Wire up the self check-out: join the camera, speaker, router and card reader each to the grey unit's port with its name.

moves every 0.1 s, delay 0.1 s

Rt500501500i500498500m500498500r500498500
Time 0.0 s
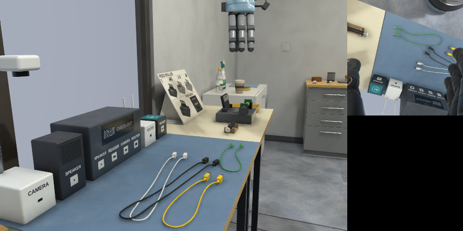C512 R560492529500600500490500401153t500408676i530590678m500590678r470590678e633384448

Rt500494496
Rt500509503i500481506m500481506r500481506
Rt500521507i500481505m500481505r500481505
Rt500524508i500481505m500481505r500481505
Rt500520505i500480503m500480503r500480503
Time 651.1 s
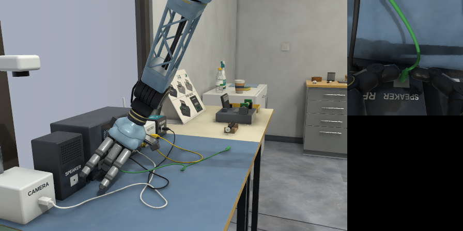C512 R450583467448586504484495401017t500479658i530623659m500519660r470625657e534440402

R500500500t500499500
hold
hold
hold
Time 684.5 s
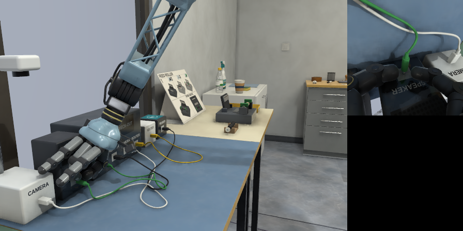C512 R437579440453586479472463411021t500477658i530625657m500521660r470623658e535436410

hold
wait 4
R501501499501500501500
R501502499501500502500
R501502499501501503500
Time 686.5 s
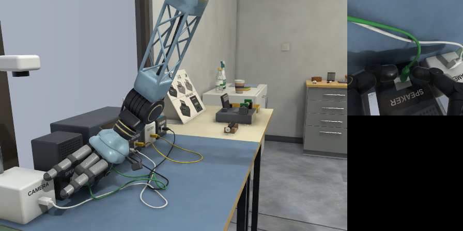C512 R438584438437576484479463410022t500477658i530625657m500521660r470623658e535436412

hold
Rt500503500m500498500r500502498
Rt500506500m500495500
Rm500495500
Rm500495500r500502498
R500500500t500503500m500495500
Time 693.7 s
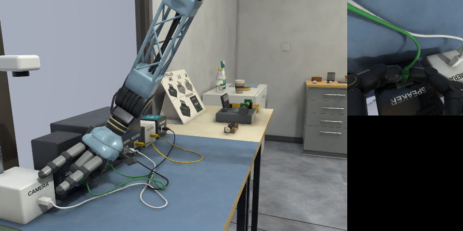C512 R435583439443580479478461410006t500484656i530626655m500513659r470626656e535437416

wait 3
R496499502
R497499502
R498499502
R499499501
R500499501
R501499500
R502500500
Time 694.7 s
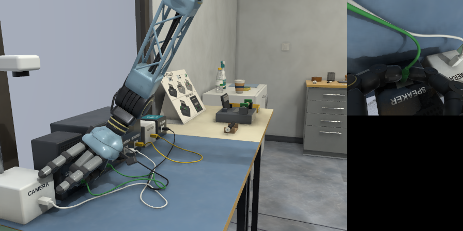C512 R435583439443580479478461410006t500484656i530626655m500513659r470626656e535437416

R503500500
R504500499
hold
R504500499
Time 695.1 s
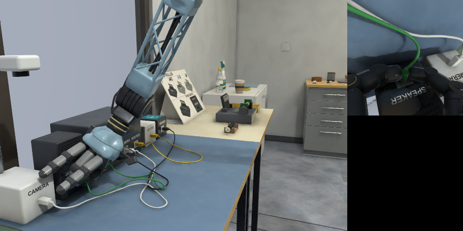C512 R435583439443580479478461410006t500483657i530626655m500513659r470626656e535437416

hold
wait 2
R502500499
R501500500
R500500500
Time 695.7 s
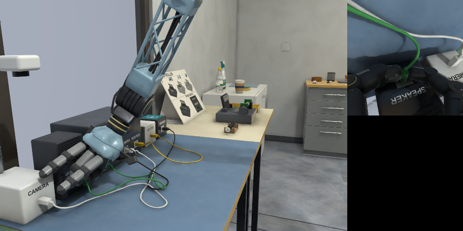C512 R435583439444580479478461410006t500483657i530626655m500513660r470626656e535437416

R500500500
R500500500
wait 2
Rt500504498m500492496
Rt500500501m500499500
Rt500499500m500501500
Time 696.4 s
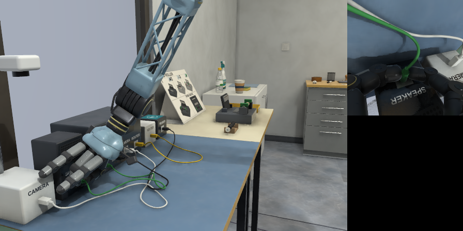C512 R435583439444580479478461410008t500483657i530626655m500514660r470626656e535437416

hold
Rt500499499m500500499
Rt500499499m500500499
Rt500495500m500505500
Rt500492501i500499501m500508500
Rr500499501
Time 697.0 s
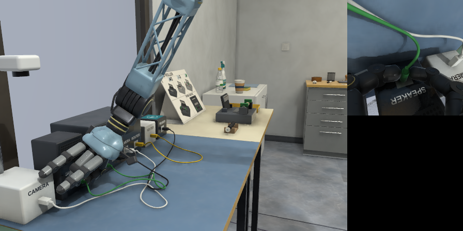C512 R435583439444580479478461410015t500480657i530626655m500517660r470626656e535437416

Rt500497500m500504500
Ri500499501m500501500
Rt500501500
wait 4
R500499500
R501497501
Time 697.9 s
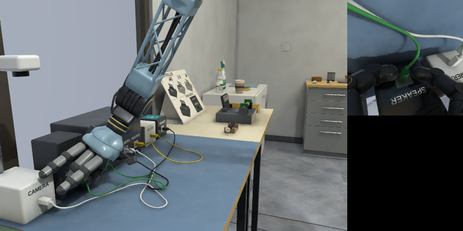C512 R435583439444580479478461410024t500476658i530625657m500523660r470625657e535437416

R503495501
R506492502
R508488502
R510485503
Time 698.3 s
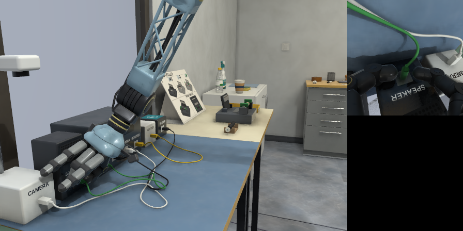C512 R437581439443580479478461410024t500476658i530625657m500523660r470625657e537433416

R512482502
R515480502
R517478501
R518479501
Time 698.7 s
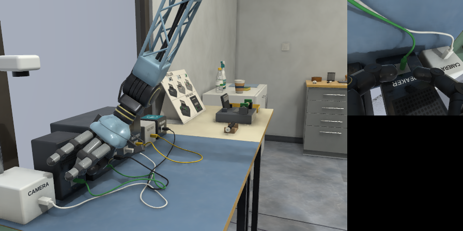C512 R442573440443580479478461410024t500476658i530625657m500523660r470625657e540425416

R514484500
hold
R502499500
R500501500
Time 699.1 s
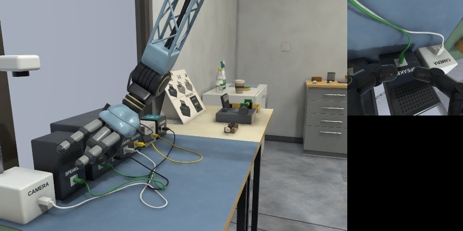C512 R447568440443580479478461410024t500476658i530625657m500523660r470625657e542420416

hold
R501499500t500498500m500502500
R504496501501500498500t500494500m500505500
R509492502502501497500t500491500m500509500
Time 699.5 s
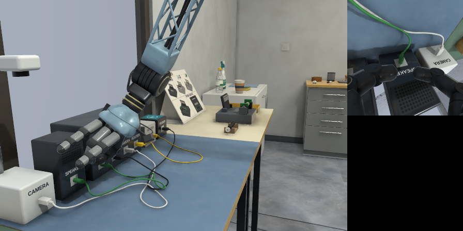C512 R447568441444580479478462410025t500475658i530625657m500523660r470625657e543419415

R516486503503501496500t500489501m500511501
R522483505504501494500t500488506m500511506
R525480506504501493500t500488511m500511511
R527479505505502492500t500487515m500507512
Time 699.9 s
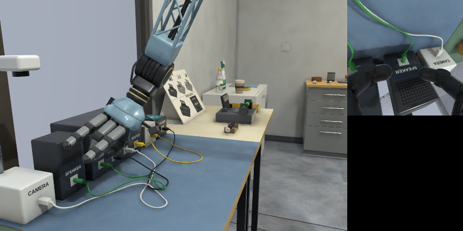C512 R454563442449584484475467409050t500463661i530625657m500536664r470625657e547411411

R528479506505502491500t500488513m500511512
R528477506505502491500t500488508m500511508
R528478507505502491500t500489503m500512504
R529478506505502491500t500489501m500511501
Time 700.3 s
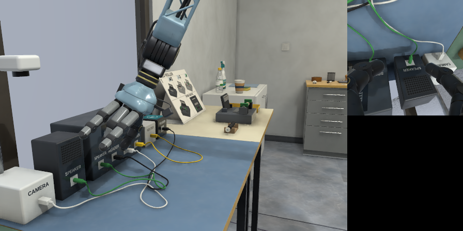C512 R465554445458590491469476408080t500447676i530625657m500550678r470625657e553402404

R529479506506502491500t500489500m500511500
R528479506506502492500t500489500m500512500
R527480506505502492500t500489499m500512500
R524481506504502492500t500489500m500512500
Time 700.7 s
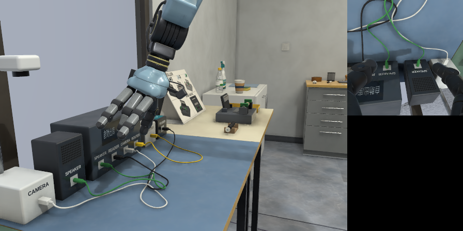C512 R477545448467594499465486407106t500434676i530625657m500563678r470625657e558395394

R519485505504501493500t500488500m500512500
R513490503503501495500t500488500m500511500
R507495502t500489500m500511500
Rt500489500m500511500
